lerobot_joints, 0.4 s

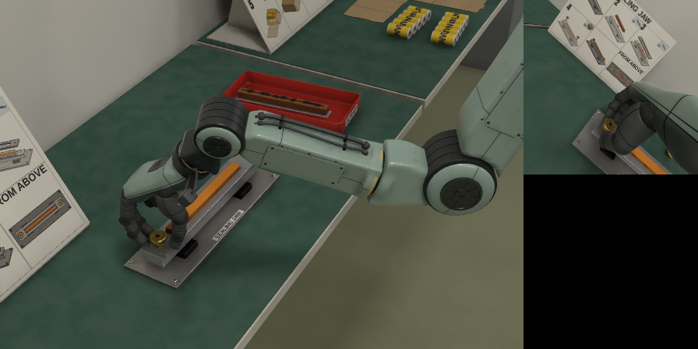R joints -43 17 92 -12 -74 19, 538 402 921, 0 -1 -100, 91 41 0, 37, tips 19 28 149, 31 84 150, 8 84 150, -14 48 80. Torso joints 740. Camera -263 871 1737, 60 -52 -61, -68 -74 -4
{"j1.pos": -43.4, "j2.pos": 16.6, "j3.pos": 92.3, "j4.pos": -12.1, "j5.pos": -74.0, "j6.pos": 18.5, "grip.pos": 32, "thumb_x.pos": 19.2, "thumb_y.pos": 28.1, "thumb_z.pos": 148.6, "index_x.pos": 30.9, "index_y.pos": 84.2, "index_z.pos": 149.6, "middle_x.pos": 7.9, "middle_y.pos": 84.1, "middle_z.pos": 149.6, "ring_x.pos": -13.5, "ring_y.pos": 48.4, "ring_z.pos": 79.7, "t1.pos": 739.7}

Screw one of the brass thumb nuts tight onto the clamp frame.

{"j1.pos": -38.5, "j2.pos": 16.5, "j3.pos": 92.2, "j4.pos": 2.8, "j5.pos": -71.6, "j6.pos": -4.7, "grip.pos": 28, "thumb_x.pos": 19.7, "thumb_y.pos": 31.1, "thumb_z.pos": 148.6, "index_x.pos": 30.9, "index_y.pos": 84.4, "index_z.pos": 149.6, "middle_x.pos": 7.8, "middle_y.pos": 83.4, "middle_z.pos": 149.6, "ring_x.pos": -13.6, "ring_y.pos": 48.0, "ring_z.pos": 79.6, "t1.pos": 739.7}
